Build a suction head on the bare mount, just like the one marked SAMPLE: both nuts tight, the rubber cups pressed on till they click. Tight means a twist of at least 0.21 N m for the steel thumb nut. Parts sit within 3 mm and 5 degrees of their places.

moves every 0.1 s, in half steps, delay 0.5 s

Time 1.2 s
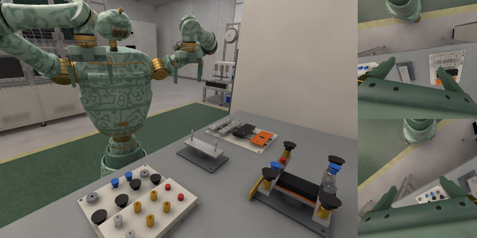C523 R424534405499600501590500543110e354489395 L512536444501600499590499543110e543497508

hold
R499494502 L499494502
R499480504e499486504 L499480504e496478505
R499464504498500499500e498472506 L499464504e492458510
R496452505e499460510 L497452503498500499500e489446509
R497446503e499454515 L497446503e489444509
R500448500e499454515 L499448502e489448507
R501456498e500458513 L500456500e492454506
R500460500e500460511 L500460500e492456504
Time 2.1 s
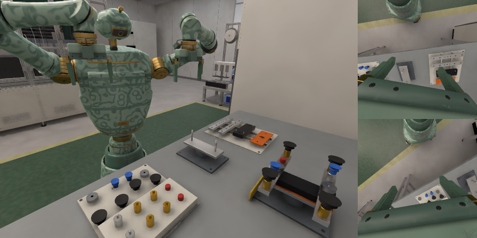C523 R424530405500600500590500543110e354485396 L512532444501600499590499543110e542492509

R500460500e499460510 L500460500e492454504
R500460500e499460508 L500460500e492454504
R500462500e499460508 L500462500e493456502
R501470498e500464506 L501468498e495458502
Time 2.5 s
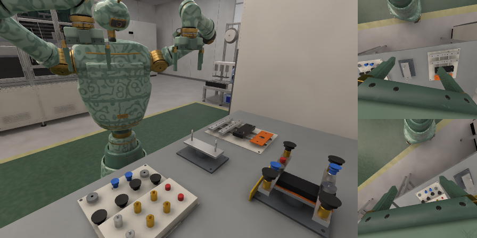C523 R423519405500600500590500543110e353475399 L511521444501600499590500543110e540481510

R501484498e501476503 L501482498e497470501
hold
R500500500502500501500 L500500500
L500498500500500500500
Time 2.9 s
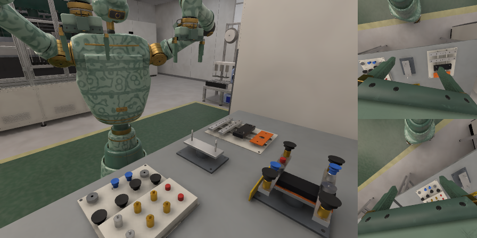C523 R424510405500600500590500543110e353467401 L512512444501600499590499543110e538471511

hold
L499498502
hold
B503501503
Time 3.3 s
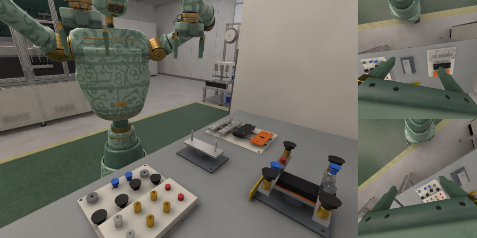C523 R424509405499600501590500543110e353464401 L512511444501600499590499543110e538468511

B506502506
B509502509
B512503511
B514505514
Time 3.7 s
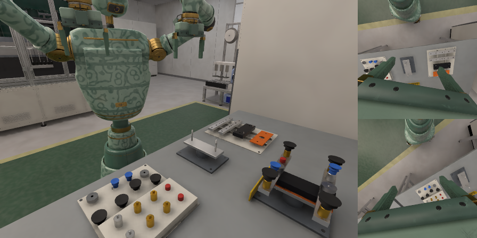C523 R424508405499600501590500543110e353464401 L512510444501600499590499543110e538468511

B517505517
B520506519
B521507521
B523507523
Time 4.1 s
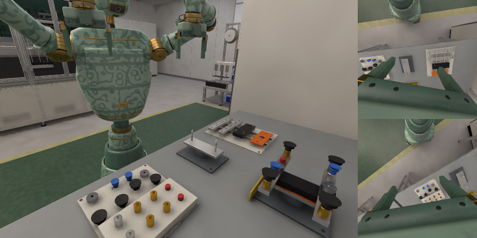C523 R429508402499600501589500545110e359464397 L516510443501600499589499545110e540468511

B525507524
B526508526
B527509527
B528509527
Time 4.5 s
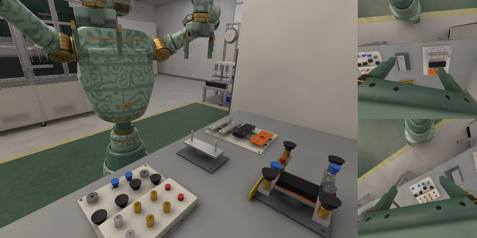C523 R441508397499600501587500550110e371464388 L525511443501600499586499550110e546468513

B528509527
B527508527
B527508526
B526508526
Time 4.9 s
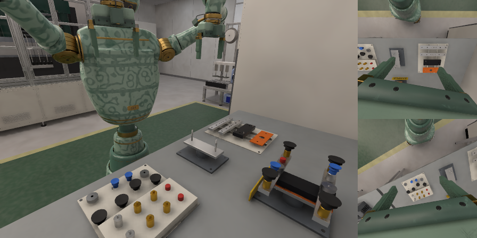C523 R457508392499600501582500557110e388464377 L538510444501600499582499557110e553468515

B525508525
B524507523
B522507521
B519506519
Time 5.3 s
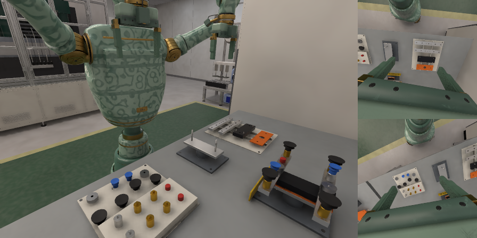C523 R475508387499600501578500563110e407464367 L551510445501600499577499563110e560468517

B517505517
B515505515
B512504512
B509503509
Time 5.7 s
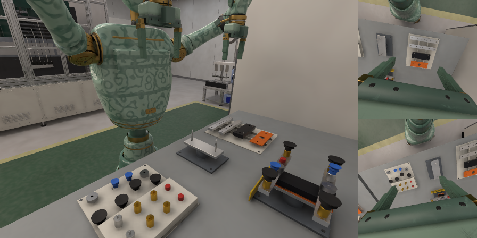C523 R491508384499600501573500569110e425464359 L563511448501600500573499569110e567468520

B507502506
hold
hold
hold
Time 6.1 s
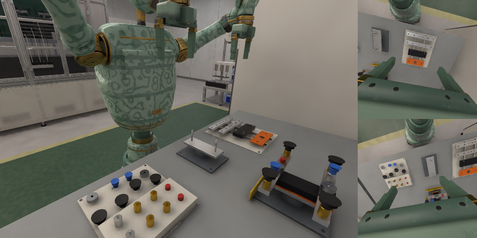C523 R502508383499600501569500572110e436464355 L571511450501600500569500572110e570468522

hold
hold
R497500497 L501500498
R478498484 L506500494500498500500
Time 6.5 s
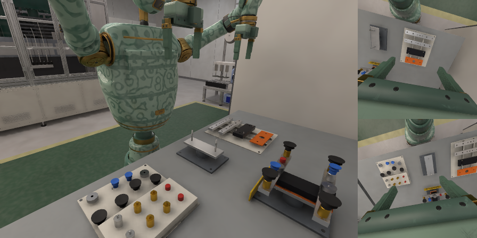C523 R504508383499600501569500572110e439464354 L572511450501600500569499573110e572468523

R456500468500502500500 L513504488500494500500
R442526459500506500500 L517532481500482500500
R439554456500510500500 L521560477500472500500
R442570454500510500500 L522568478500466500500
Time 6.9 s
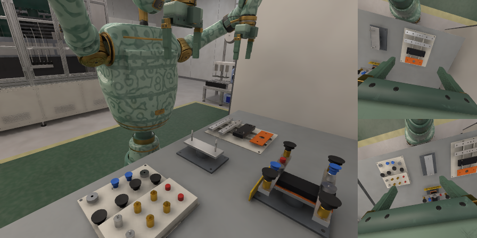C523 R503508383499600501569500572110e439464354 L572511450501600500569499573110e572467523

R445574458500510500460 L521564482500464500500
R444576459499512502460 L519560483498464499500
R444576459500512500460 L517558483498464499460
R446576460498510499471 L519560483500464500500
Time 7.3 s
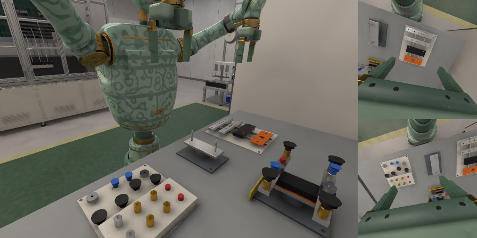C523 R491516373499600501573500569110e426469349 L576519446501600500557500582110e573470519

R446578460498510499500 L519560481500464500500
R448580461500512500500 L519560483500464500500
R448578461500512500500 L519558483498464499500
R448580461499512502500 L519560483498464499500
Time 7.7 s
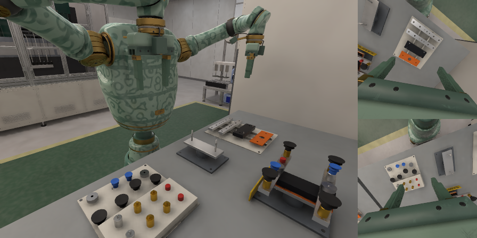C523 R480531365500600501578500563056e412480344 L580531442501600500535500594093e576474515

R450580461497512501500 L519558483500464500500
R450580461498512499500 L519560483500464500500
R450580461500510500500 L519560483499464497500
R449580463500510500500 L517558483499464497500
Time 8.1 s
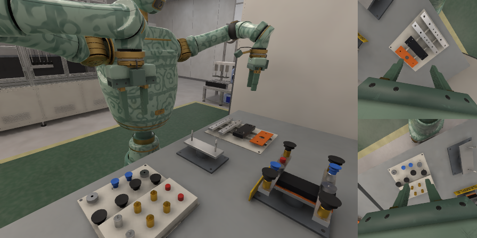C523 R469549356500600501583500556041e398491345 L585544438500600500509500600070e578478510

R451582464498512499500 L517558483500464500500
R451582464498512499500e482514511 L518560485500464500500e508542477
R453580465498510499500e481514512 L519560483498464499500
R461568472 L519560483498464499500
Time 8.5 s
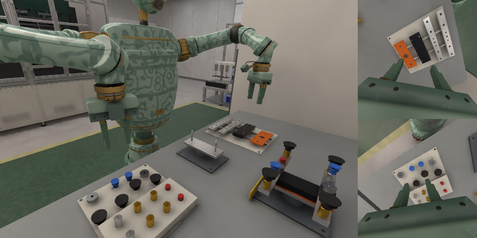C523 R458567347500600501587500549041e388500348 L589558435500600500481500598070e580483504

R469556479500502500500 L519560483500464500500
R483530488 L519560483500464500500
L519562483500466500500
L517562487499474497500
